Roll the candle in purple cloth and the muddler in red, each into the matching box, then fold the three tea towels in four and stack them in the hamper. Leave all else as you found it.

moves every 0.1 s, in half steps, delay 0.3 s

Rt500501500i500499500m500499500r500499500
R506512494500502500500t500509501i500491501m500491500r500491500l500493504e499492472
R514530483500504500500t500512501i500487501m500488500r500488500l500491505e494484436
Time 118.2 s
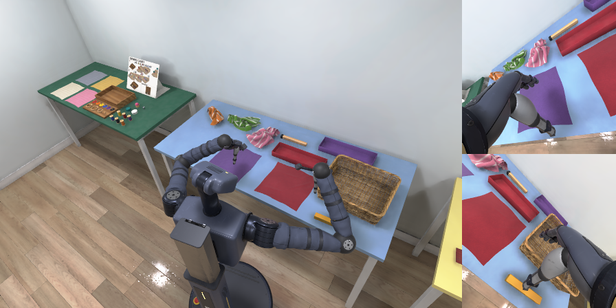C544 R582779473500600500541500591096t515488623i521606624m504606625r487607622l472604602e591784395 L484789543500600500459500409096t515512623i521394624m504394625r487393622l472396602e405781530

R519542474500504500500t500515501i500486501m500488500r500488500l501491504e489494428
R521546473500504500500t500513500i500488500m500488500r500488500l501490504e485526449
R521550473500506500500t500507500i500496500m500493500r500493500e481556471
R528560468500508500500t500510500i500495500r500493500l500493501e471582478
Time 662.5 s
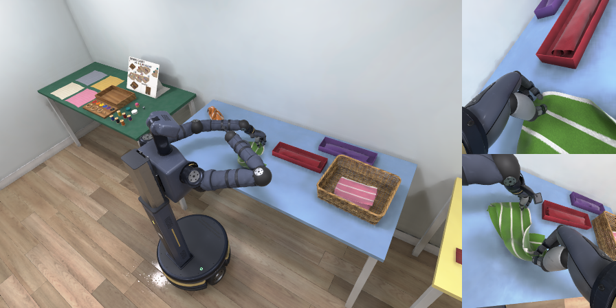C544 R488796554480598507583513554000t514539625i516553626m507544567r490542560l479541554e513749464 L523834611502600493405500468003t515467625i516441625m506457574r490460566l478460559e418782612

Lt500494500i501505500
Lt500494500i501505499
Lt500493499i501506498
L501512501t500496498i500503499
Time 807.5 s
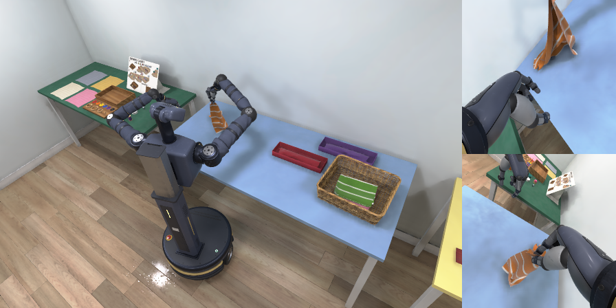C544 R446768660499600502428498569000t514538626i517551626m506545563r489543556l478542551e505747582 L375787666500600500418500442031t515485624i515422625m506456574r490460566l479461560e284762622

R516474466
R515478470501502501500
R514480474501502501500
R511486477
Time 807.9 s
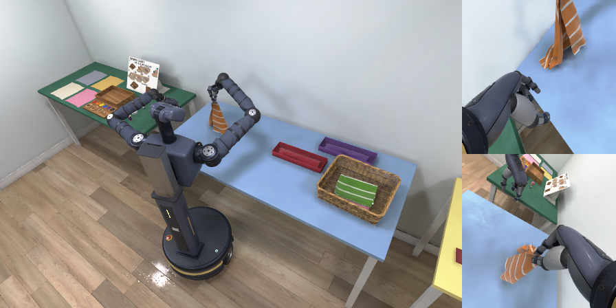C544 R449761652497600503430496571000t514538626i517551626m506545563r489543556l478542551e510744575 L375787666500600500418500442031t515485624i515422625m506456574r490460566l479461560e284762622

R507492487
R501496496
hold
hold
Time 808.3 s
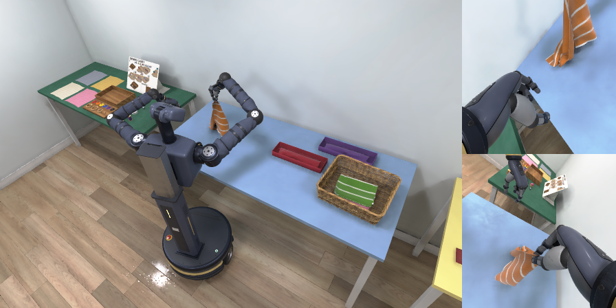C544 R452758647496600504431495572000t514538626i517551626m506545563r489543556l478542551e513743571 L375787666500600500418500442031t515485624i515422625m506456574r490460566l479461560e284762622

R500500500500502500500
hold
hold
hold
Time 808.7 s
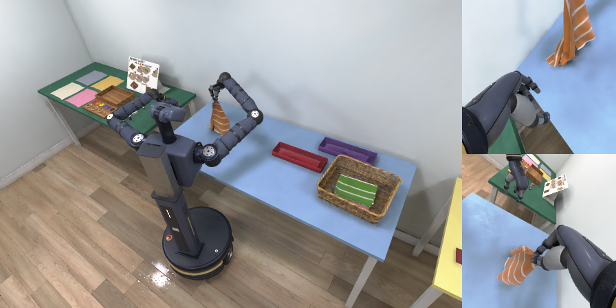C544 R452757647496600504431495572000t514538626i517551626m506545563r489543556l478542551e513743570 L375787666500600500418500442031t515485624i515422625m506456574r490460566l479461560e284762622

hold
hold
hold
hold
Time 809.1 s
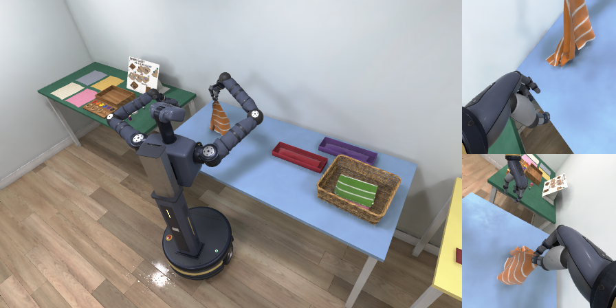C544 R452757647496600504432495573000t514538626i517551626m506545563r489543556l478542551e513743570 L375787666500600500418500442031t515485624i515422625m506456574r490460566l479461560e284762622

hold
hold
hold
hold
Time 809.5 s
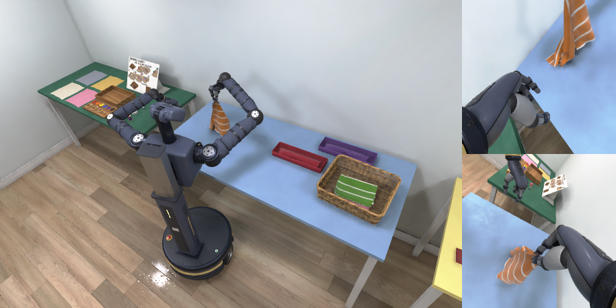C544 R452757647496600504432495573000t514538626i517551626m506545563r489543556l478542551e513743570 L375787666500600500418500442031t515485624i515422625m506456574r490460566l479461560e284762622

R501492499 L503502500501504499500t500497500i500501500
R503484497501500501500 L506504500501508499500t500496500i500503500
R504476496 L508504500501512496500t501492499i501507499m500500498r500500498l500500498
R507472493503500503500 L513506501503514494500t500499500i500501500m500501500r499500500l500501500
R508466491503500503500 L516510501503518494500t500495500i500504500m500501500r500500499l500500499
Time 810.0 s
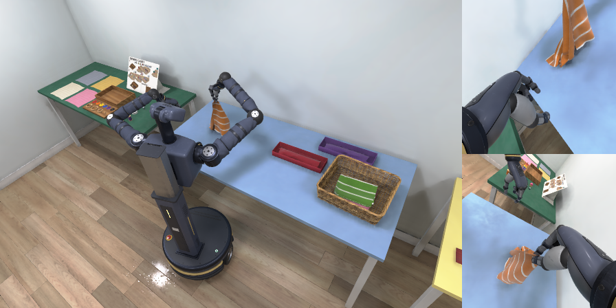C544 R452756647496600504432495573000t514538626i517551626m506545563r489543556l478542551e513743570 L375788666500600500417500444029t515483624i515422625m506456574r490460566l479461560e284762622

R511460488503500503500 L518510501504520493500t499503501i499498501m500500501r500500501l500500501
R512456487504500504500 L520512502503522491500
R512456487504502504500e503482486 L523514502504526490500t500503500i500498500
R514454486504502504500e502480483 L527516501504528490500
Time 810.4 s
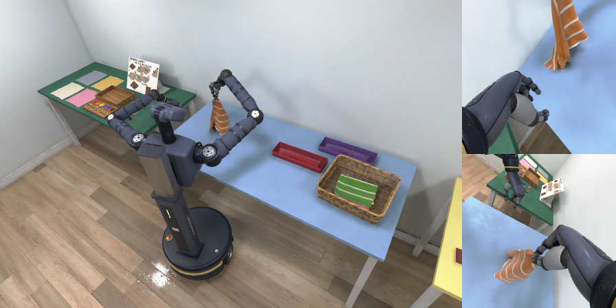C544 R453750645494600506432492573000t514538626i517551626m506545563r489543556l478542551e513741569 L378789666504600502411504454021t515478624i515427625m506457574r490460565l479461559e285763623

R515452484504500504500 L528516502504526490500
R517452483504500504500 L528518502503528489500
R517456483504500504500 L531518502503532486500
R515456481504500504500 L531518502501532484500
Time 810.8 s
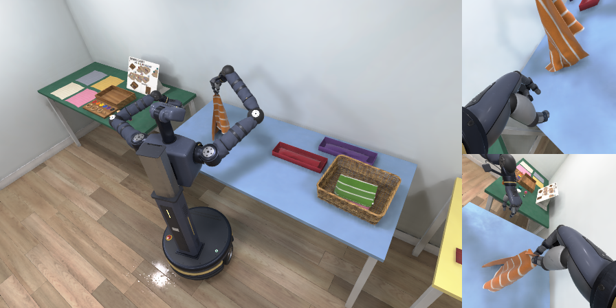C544 R456740643491599509433487573000t514538626i517551626m506545563r489543556l478542551e514738566 L383792667511599503405512472026t515481624i515425625m506456574r490460566l479461560e286766624

R517458480503500503500 L531518502498530484500
R517462480503500503500 L530518501500528486500
R515466481503500503500 L530516501501526487500
R514472483 L527516501500524489500e522514515
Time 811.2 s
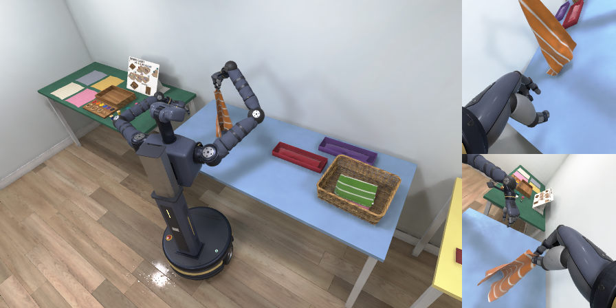C544 R459730639488599512433483572000t514538626i517551626m506545563r489543556l478542551e514736564 L391796667522598500403522494026t515481624i515425625m506456574r490460566l479461560e290770628

R511474486501500501500e501490487 L524514501500520489500e523514514
R508480489501500501500 L518510501500516492500
R505486491501500501500 L511508500500512494500
R503494494501500501500 L506504500
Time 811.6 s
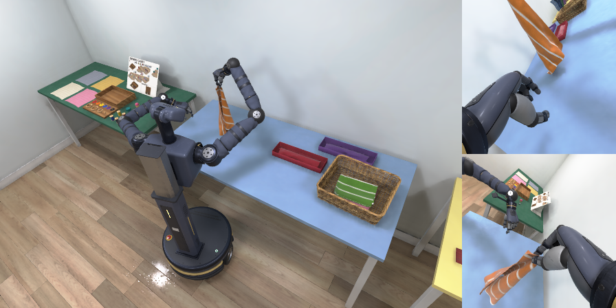C544 R463724635487598514433481572000t515538626i517551626m506545563r489543556l478542551e514734562 L397800667530595495406531512026t515481624i515425625m506456574r490460566l479461560e295775631

hold
hold
hold
hold
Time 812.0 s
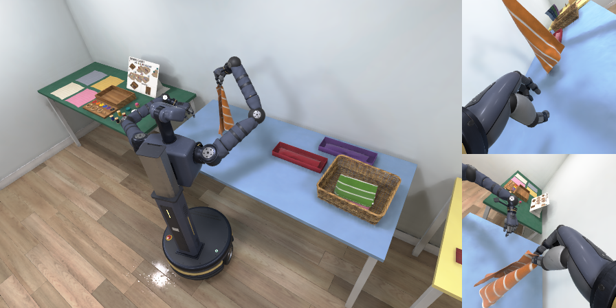C544 R464721634486598515433479572000t515538626i517551626m506545563r489543556l478542551e515733560 L399801667534594493408534519026t515481624i515425625m506456574r490460566l479461560e298777633

hold
hold
hold
hold
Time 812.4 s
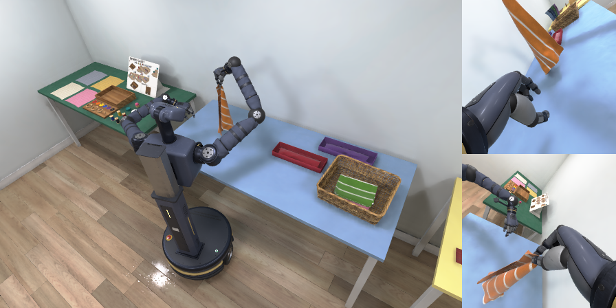C544 R464721633486598515433479572000t515538626i517551626m506545563r489543556l478542551e515733560 L399801667533594493408534519026t515481624i515425625m506456574r490460566l479461560e298777633

hold
hold
hold
hold
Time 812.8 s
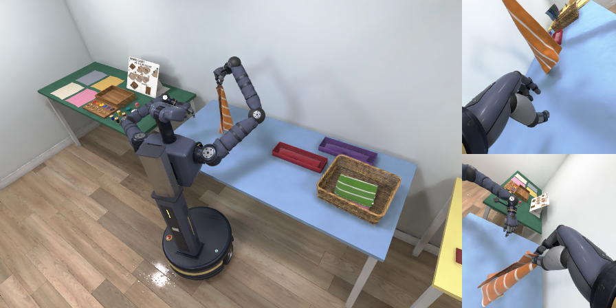C544 R464721634486598515433479572000t515538626i517551626m506545563r489543556l478542551e515733560 L399801667533594493408534519026t515481624i515425625m506456574r490460566l479461560e298777633

hold
hold
hold
hold
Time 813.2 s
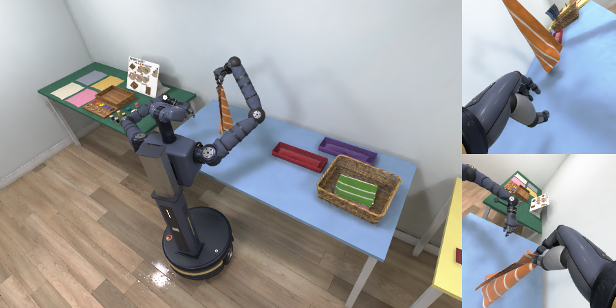C544 R464721634486598515433479572000t515538626i517551626m506545563r489543556l478542551e515733560 L399801667533594493408534519026t515481624i515425625m506456574r490460566l479461560e298777633

hold
hold
hold
hold
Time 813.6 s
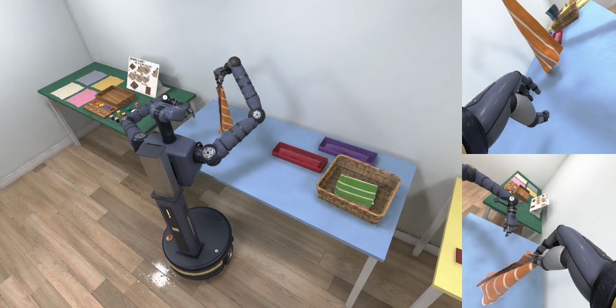C544 R464721634486598515433479572000t515538626i517551626m506545563r489543556l478542551e515733560 L399801667533594493408534519026t515481624i515425625m506456574r490460566l479461560e298777633

hold
hold
hold
hold
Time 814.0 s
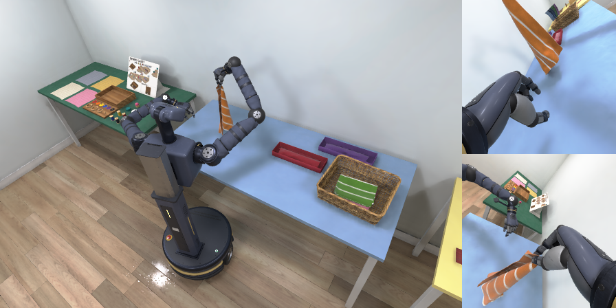C544 R464721634486598515433479572000t515538626i517551626m506545563r489543556l478542551e515733560 L399801667533594493408534519026t515481624i515425625m506456574r490460566l479461560e298777633

hold
hold
hold
hold
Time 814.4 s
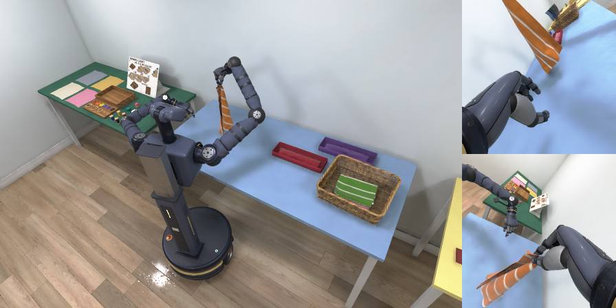C544 R464721634486598515433479572000t515538626i517551626m506545563r489543556l478542551e515733560 L399801667533594493408534519026t515481624i515425625m506456574r490460566l479461560e298777633

hold
hold
hold
hold
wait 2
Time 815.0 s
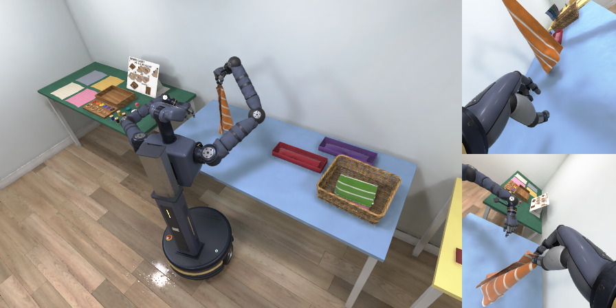C544 R464721634486598515433479572000t515538626i517551626m506545563r489543556l478542551e515733560 L399801667533594493408534519026t515481624i515425625m506456574r490460566l479461560e298777633

hold
hold
hold
hold
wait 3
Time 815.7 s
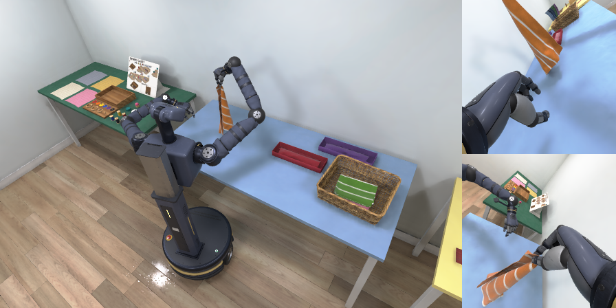C544 R464721634486598515433479572000t515538626i517551626m506545563r489543556l478542551e515733560 L399801667533594493408534519026t515481624i515425625m506456574r490460566l479461560e298777633

hold
R501500501500502500500 L501498499500498500500
R501498501500504500500 L503498500499496501500
R501498501500506500500 L504496499499494501500
R501500501500508500500 L506496497497494503500
R503500500500510500500 L506494497497492503500
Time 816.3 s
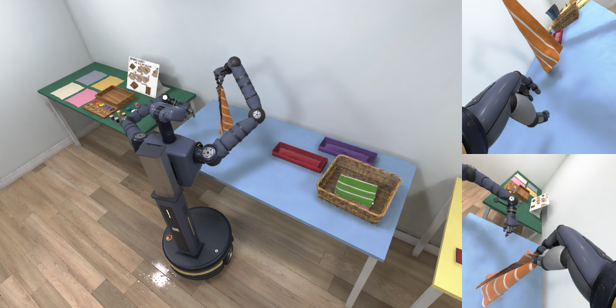C544 R464721634486598515434479572000t515538626i517551626m506545563r489543556l478542551e515733560 L399801667534594493408534518026t515481624i515425625m506456574r490460566l479461560e298777633

R503498500501512499500 L506494497496488501500
R503498503500516500500 L507492496494486503500
R503498503500516500500 L510492496494486503500
R503500503500518500500 L510492496493484504500
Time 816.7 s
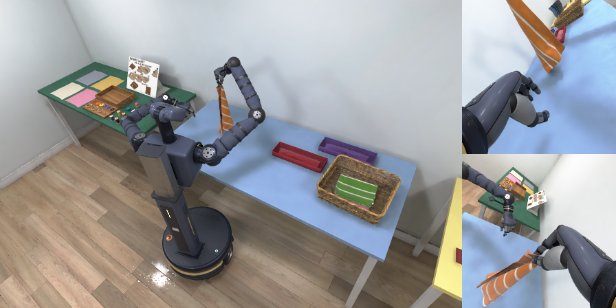C544 R464721634487598516438479576000t515538626i517551626m506545563r489543556l478542551e515733559 L401800667532594493406533513026t515481624i515425625m506456574r490460566l479461560e298776633

R504500504500520500500 L511492494493484504500
R504498504500520500500 L513490496494482506500
R504498504500522500500 L513490496493480507500
R504498504500522500500 L514490494492478506500
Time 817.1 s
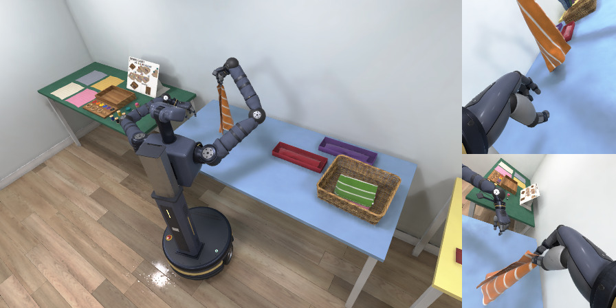C544 R465721635489598518448479583000t515538626i517551626m506545563r489543556l478542551e515732557 L402799666530595492405531501026t515481624i515425625m506456574r490460566l479461560e298774633

R504498504501524499500e496484487 L514492494492478506500
R503500506501526499500 L515492493492478506500e504476504
R503498506500526500500 L515490493490478507500
R504498504500526500500 L518490493490476507500
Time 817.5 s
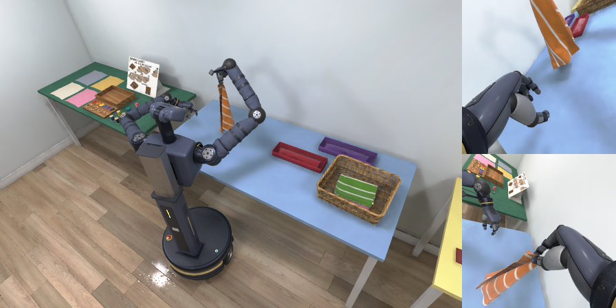C544 R466721636492598519461479590000t515538626i517551626m506545563r489543556l478542551e515730556 L405797665527596491404526486026t515481624i515425625m506456574r490460566l479461560e298771634

R506500506500528500500 L520492494490474507500
R506500506500528500500 L518494493490474507500
R506498506500530500500 L517494494490474507500
R504498507501530499500 L518494493489474509500
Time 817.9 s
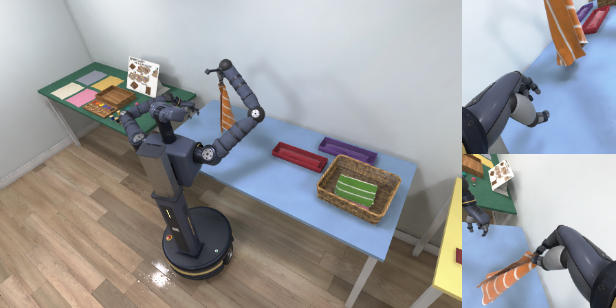C544 R467720637496598520480479596000t515538626i517551626m506545563r489543556l478542551e514726554 L408795663524596488407519468026t515481624i515425625m506456574r490460566l479461560e300766635

R504498507501530499500 L518496493489472506500
R506498506500530500500 L518498493489472503500
R506498506500530500500e483476500 L518500493489474500500
R504500507499528499500e482478502 L518498493489474497500
